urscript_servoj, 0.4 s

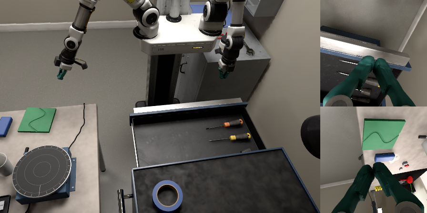R joints 70 34 1 116 34 0 -25, 228 -612 229, 18 -47 -87, 97 24 8, 0. L joints -5 10 -5 142 2 24 -2, 333 179 255, 7 0 -100, 0 100 0, 0. Torso joints 799. Camera 1100 -360 1050, -60 18 -78, 19 98 8
servoj([1.2147, 0.6010, 0.0117, 2.0202, 0.5874, -0.0052, -0.4435]) # right
rq_move(255) # right
servoj([-0.0807, 0.1761, -0.0866, 2.4800, 0.0344, 0.4143, -0.0304]) # left
rq_move(255) # left
set_torso([0.799])

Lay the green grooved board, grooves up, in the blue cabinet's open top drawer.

servoj([1.5357, 0.7752, 0.4239, 1.9367, 0.6169, -0.2974, -0.1471]) # right
rq_move(254) # right
servoj([-0.0837, 0.1766, -0.0873, 2.4787, 0.0314, 0.4158, -0.0251]) # left
